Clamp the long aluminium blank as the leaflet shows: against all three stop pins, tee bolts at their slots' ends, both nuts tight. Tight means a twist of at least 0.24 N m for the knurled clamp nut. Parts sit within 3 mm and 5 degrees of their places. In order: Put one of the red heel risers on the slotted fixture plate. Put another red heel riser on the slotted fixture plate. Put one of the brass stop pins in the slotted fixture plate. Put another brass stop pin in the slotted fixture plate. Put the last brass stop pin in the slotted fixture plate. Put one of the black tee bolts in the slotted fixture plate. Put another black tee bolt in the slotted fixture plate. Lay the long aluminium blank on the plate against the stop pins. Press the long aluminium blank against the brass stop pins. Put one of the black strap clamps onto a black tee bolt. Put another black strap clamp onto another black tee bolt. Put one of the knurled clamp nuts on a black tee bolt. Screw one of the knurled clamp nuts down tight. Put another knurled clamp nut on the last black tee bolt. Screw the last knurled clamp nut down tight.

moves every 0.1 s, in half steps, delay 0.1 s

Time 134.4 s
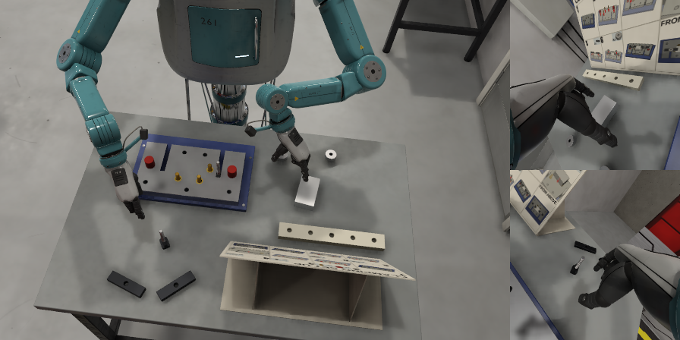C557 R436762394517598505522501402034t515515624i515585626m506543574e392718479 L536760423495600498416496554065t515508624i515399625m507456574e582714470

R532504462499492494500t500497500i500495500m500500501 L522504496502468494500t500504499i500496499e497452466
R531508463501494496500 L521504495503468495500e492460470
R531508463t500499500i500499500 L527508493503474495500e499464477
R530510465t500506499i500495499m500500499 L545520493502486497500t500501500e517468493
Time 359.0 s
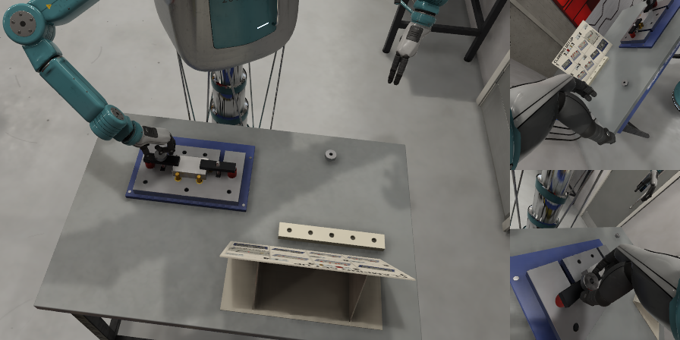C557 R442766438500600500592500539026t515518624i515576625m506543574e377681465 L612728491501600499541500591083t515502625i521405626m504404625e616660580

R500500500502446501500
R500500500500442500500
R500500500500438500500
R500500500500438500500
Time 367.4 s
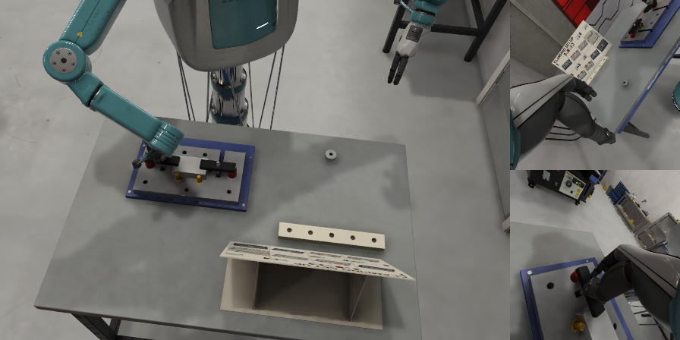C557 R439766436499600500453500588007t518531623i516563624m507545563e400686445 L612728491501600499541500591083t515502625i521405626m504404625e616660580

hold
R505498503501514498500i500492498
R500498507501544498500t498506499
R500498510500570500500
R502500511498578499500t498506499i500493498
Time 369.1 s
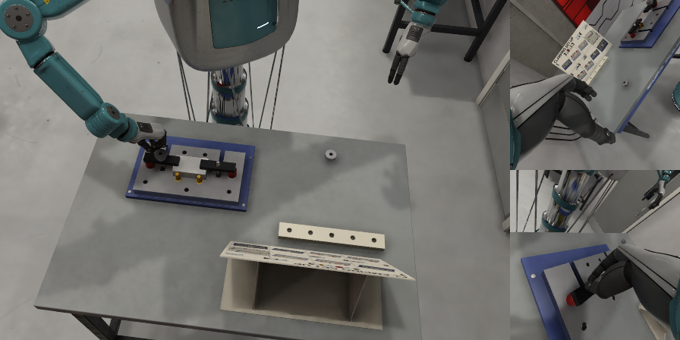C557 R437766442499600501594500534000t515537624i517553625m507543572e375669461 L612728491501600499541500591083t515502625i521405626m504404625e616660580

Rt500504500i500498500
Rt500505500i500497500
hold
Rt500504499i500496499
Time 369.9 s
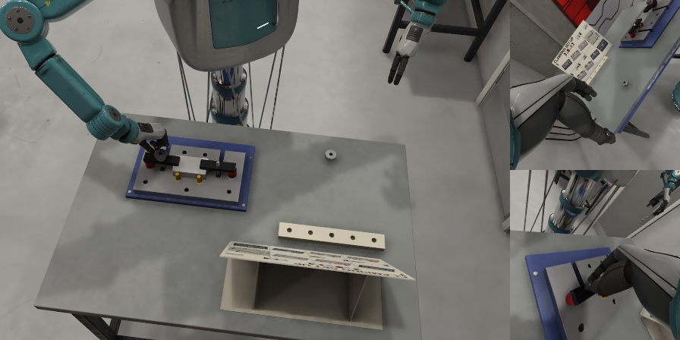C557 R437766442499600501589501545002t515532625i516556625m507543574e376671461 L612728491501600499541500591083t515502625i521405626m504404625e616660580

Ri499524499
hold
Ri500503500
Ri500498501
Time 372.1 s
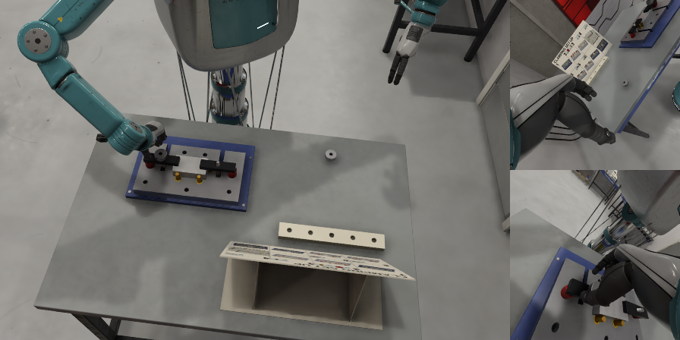C557 R438766442499600500529500596027t515518624i515576626m507543574e386682454 L612728491501600499541500591083t515502625i521405626m504404625e616660580

R500500500500448500500
R501500498500474500500
hold
R502500501
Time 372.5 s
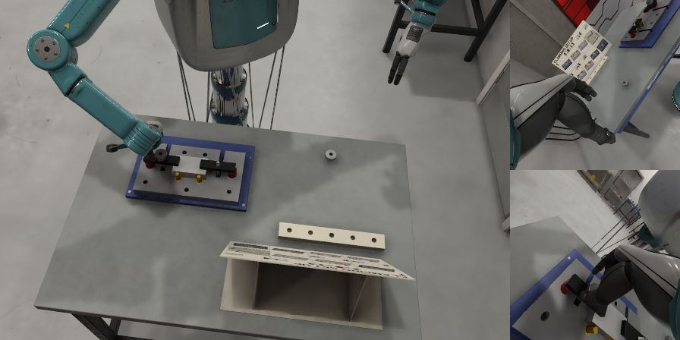C557 R438766442499600500506500600027t515518625i515576626m507543574e390685452 L612728491501600499541500591083t515502625i521405626m504404625e616660580

R502500501500500500500
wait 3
Ri499495500
Ri500495500
Ri500494500
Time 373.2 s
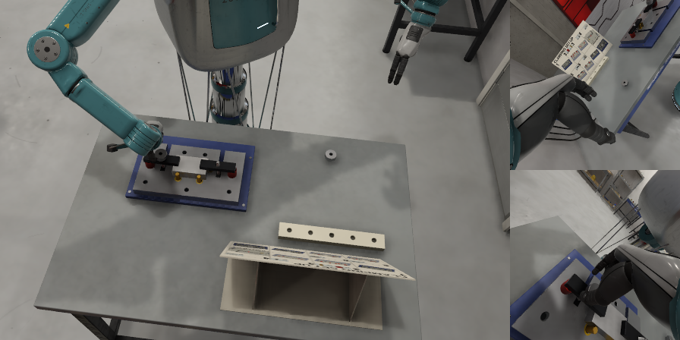C557 R438766442499600500506500600025t516517625i515572626m507543574e390685452 L612728491501600499541500591083t515502625i521405626m504404625e616660580

Ri500494500
Ri500494500
Ri500494500
Ri500494500
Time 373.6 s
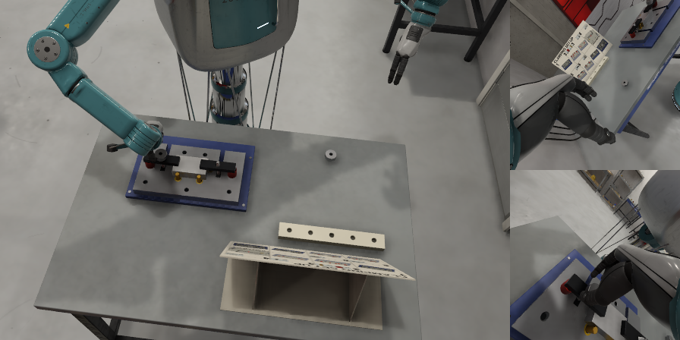C557 R438766442499600500506500600022t516517625i515565626m507543574e390685452 L612728491501600499541500591083t515502625i521405626m504404625e616660580

Ri500494500
Ri501493500
Ri501493500
Ri501493500
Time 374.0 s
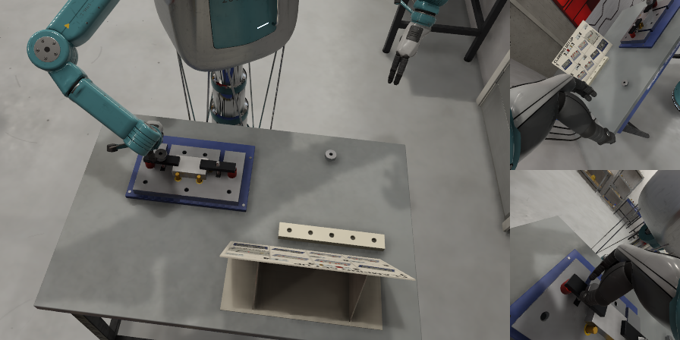C557 R438766442499600500506500600018t516517625i516557626m507543574e390685452 L612728491501600499541500591083t515502625i521405626m504404625e616660580

Ri501493499
Rt500506499i501496498
Rt500510499i501494497m500500497
Rt500514498i501493496
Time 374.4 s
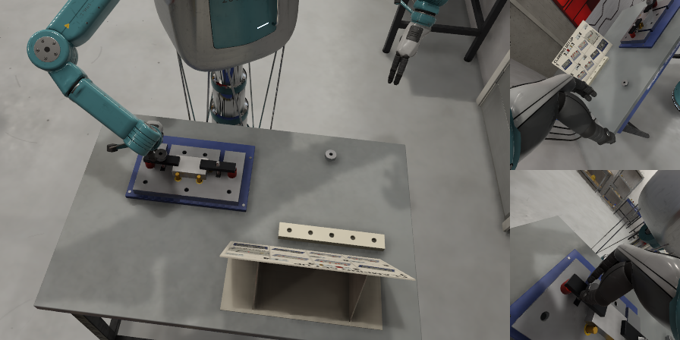C557 R438766442499600500506500600011t516520624i517550624m507543574e390685452 L612728491501600499541500591083t515502625i521405626m504404625e616660580

Ri501494497m500500497
R500500503t499512498i501494499m500500497
Rm500500497
R500500503t499510498i501496499m500500497
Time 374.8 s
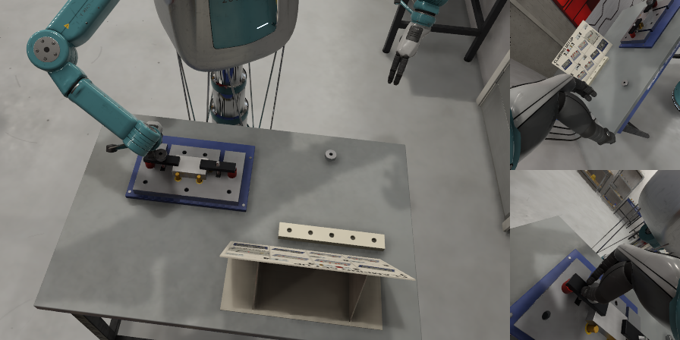C557 R437766441499600500506500600001t517527624i518543622m507544569e390685452 L612728491501600499541500591083t515502625i521405626m504404625e616660580

Rt499511498i501495498m500500497
R502500501i500497499m500500497
Rt498508498m500500497
Rt498508498m500500497
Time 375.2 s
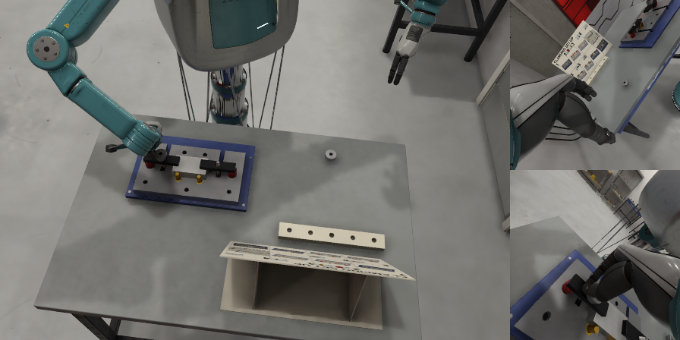C557 R437766442499600500506500600000t518531623i518542623m507544565e390685452 L612728491501600499541500591083t515502625i521405626m504404625e616660580

R502500501t498510497m500501498
hold
R500498500t498510498i501496498m500501499
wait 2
R502500501t499510497
R500500500
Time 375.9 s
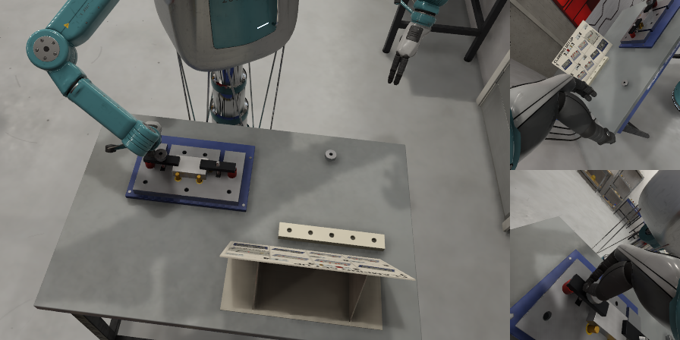C557 R437766441499600500506500600000t518534624i518544623m507545563e390684452 L612728491501600499541500591083t515502625i521405626m504404625e616660580

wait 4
Rt499508498
R500500500t499507498i500499499m500500502
R498500499t498500500i498512502m500499506
R498500496t498501500i498514502m500497509
Rt498495501i497517502m500499508
R501498496t498498501i498508501m500500503
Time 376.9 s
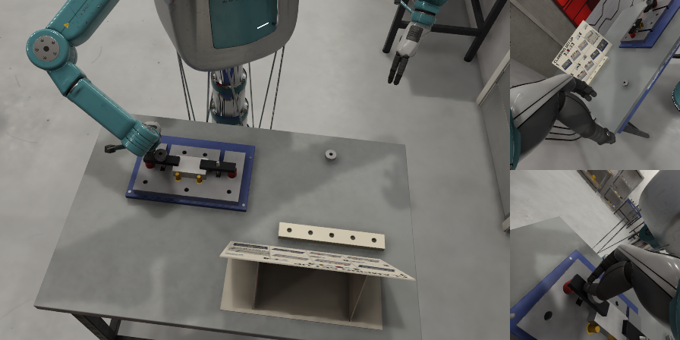C557 R436766441499600500506500600000t517534624i517556625m507543570e390684452 L612728491501600499541500591083t515502625i521405626m504404625e616660580

R502500494t498491501i499508500m500500502
R502500494t498486500i500511500m499501502
R502500497500502500500t498479499i500515500
R504500498500504500500t500482499i500517500
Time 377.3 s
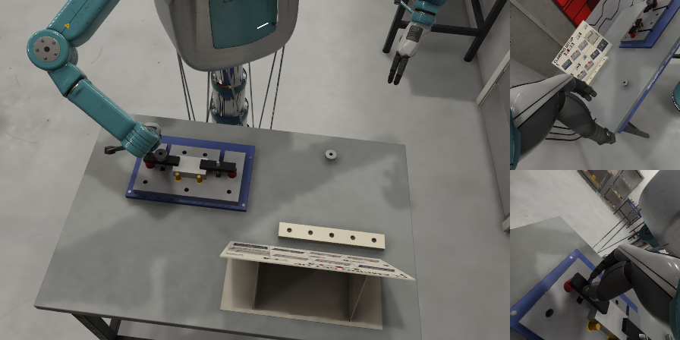C557 R437766440499600500506500600018t515522625i515569625m506543574e390685451 L612728491501600499541500591083t515502625i521405626m504404625e616660580

R506502499500506500500t501488500i500514500
R507502500500506500500t501495501
R511500498500508500500
R514500498500510500500
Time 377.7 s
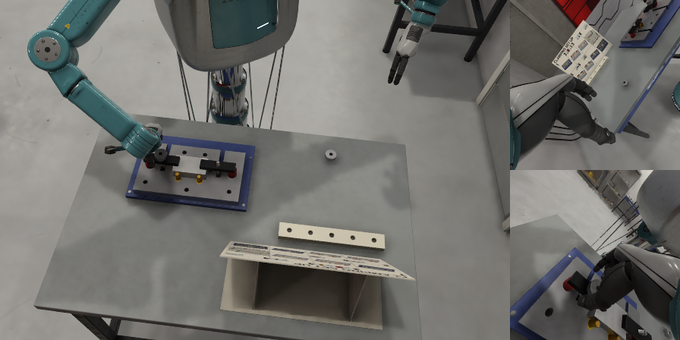C557 R438766440499600500510500600042t515507625i515585626m506544575e390685451 L612728491501600499541500591083t515502625i521405626m504404625e616660580

R514500498500510500500
R511500498500510500500
R510500497498508499500
R508500499498506499500
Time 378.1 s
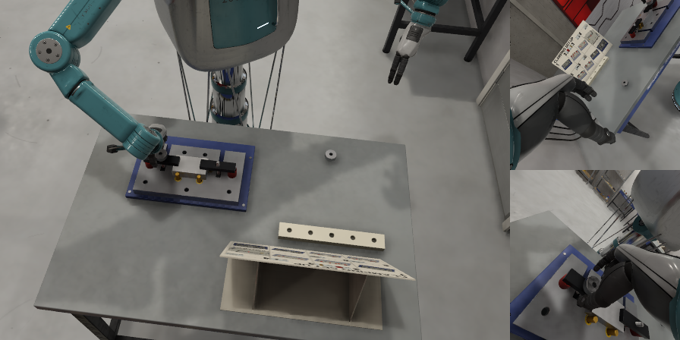C557 R441766439499600500517500598042t515508625i515585625m506544575e391686451 L612728491501600499541500591083t515502625i521405626m504404625e616660580

R506500499500506500500
R503500500
hold
R502500501
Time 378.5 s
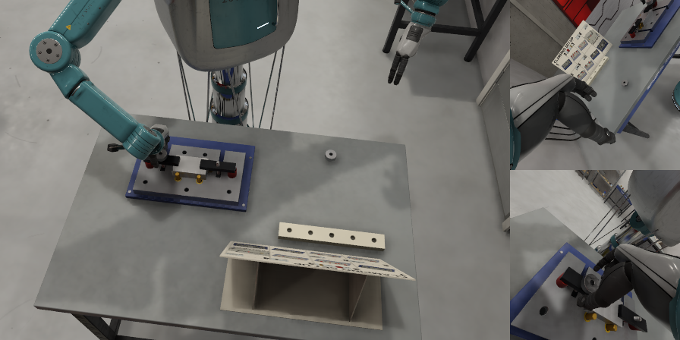C557 R442766439500600500520500598042t515508625i515585625m506544575e391686451 L612728491501600499541500591083t515502625i521405626m504404625e616660580

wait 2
R500500497t500501500i500497500
R499502494t500506500i500495500
R499502494t500510500
R501500496i500495500
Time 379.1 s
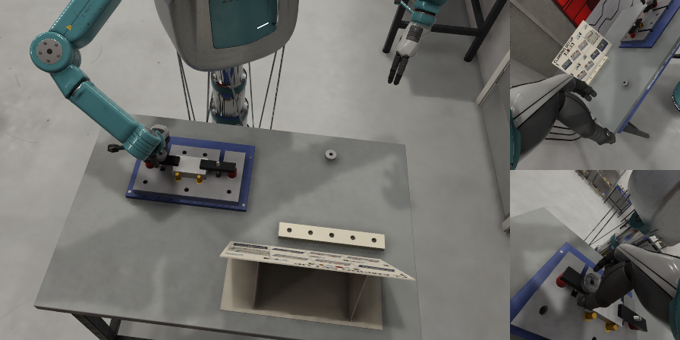C557 R442766438500600500520500598037t515511625i515582625m506544575e391686451 L612728491501600499541500591083t515502625i521405626m504404625e616660580

R501500496t500502500i500495500
Rt500498500i500499500
R500500500t500504499i500495499m500500499
Rt500501500i500498500m501500500
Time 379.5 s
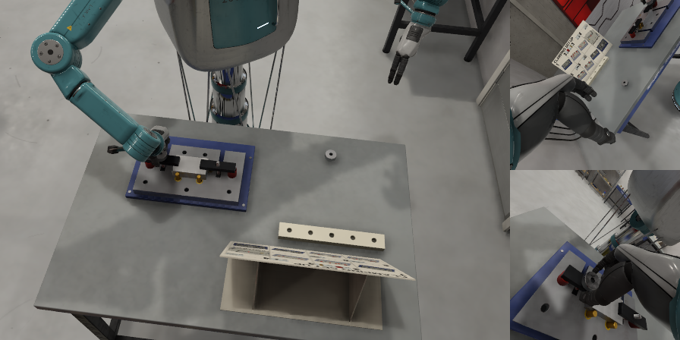C557 R442766438500600500520500598030t515515625i515578625m506544575e392686451 L612728491501600499541500591083t515502625i521405626m504404625e616660580

Rt500505500i500495500
Rt500504500i500496500
Rt500505500i500495500
Rt500505500i500496500
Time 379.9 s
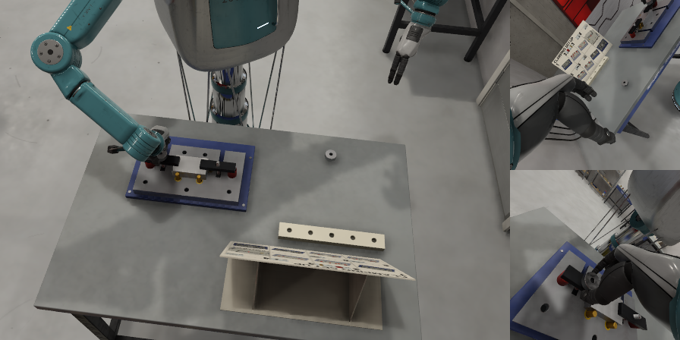C557 R442766438500600500520500598022t515521625i516573625m507544574e392686451 L612728491501600499541500591083t515502625i521405626m504404625e616660580

Rt500505500i500501500
Rt500505500
Rt500503499i500495499
Rt500509497i501488498m500500497
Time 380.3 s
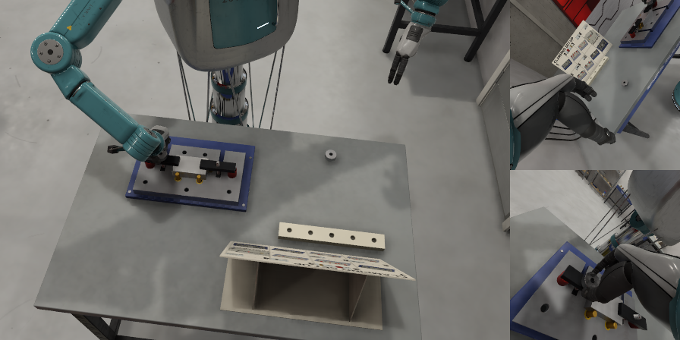C557 R442766438500600500520500598018t515525625i515572625m507544574e392686451 L612728491501600499541500591083t515502625i521405626m504404625e616660580

Rt501515496i502483497
Ri502484496m500500497
Rt501516496m500500497
Rm500500497
Rt502516496m500500497
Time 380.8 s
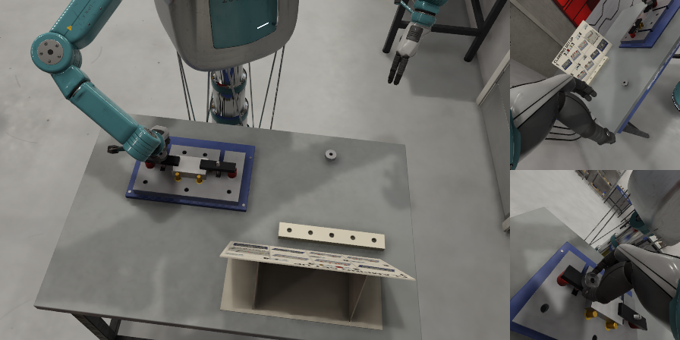C557 R442766438500600500520500598017t515525624i516570625m507544570e392686451 L612728491501600499541500591083t515502625i521405626m504404625e616660580

Rm500500497
hold
Rm500500497
hold
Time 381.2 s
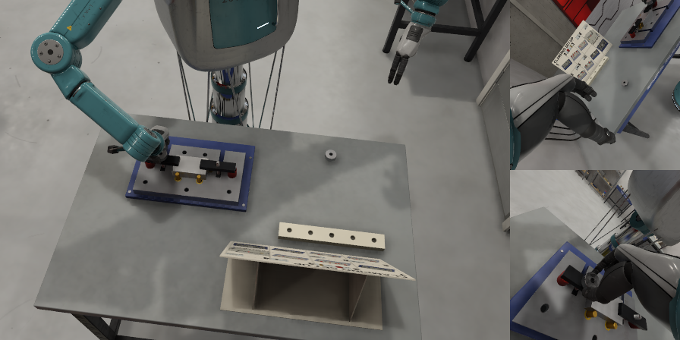C557 R442766438500600500520500598017t515525624i516570625m507544566e392686451 L612728491501600499541500591083t515502625i521405626m504404625e616660580

Rm500500497
hold
R500500500500494500500
R500500500500484500500
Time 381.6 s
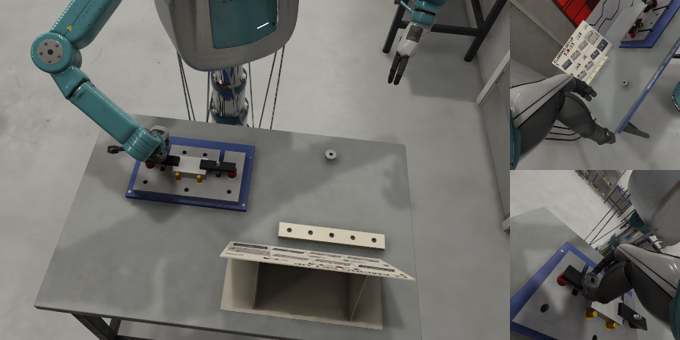C557 R442766438500600500519500598017t515525624i516570625m507544563e392686451 L612728491501600499541500591083t515502625i521405626m504404625e616660580

R500500500500474500500
R500500500500466500500
R500500500500458500500
R499500502500454500500
